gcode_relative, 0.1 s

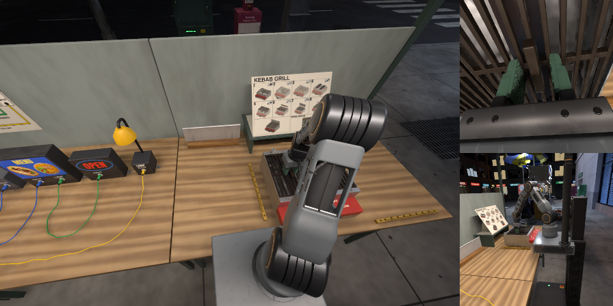R 421 -184 145, 0 0 -100, 0 100 0, 35. Base. Head -8 50. Camera 16 155 802, 64 -9 -77, -14 -99 0

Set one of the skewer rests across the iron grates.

G91 G1 X0.0 Y0.0 Z0.0 A0.0 B0.0 C0.0 S41.9
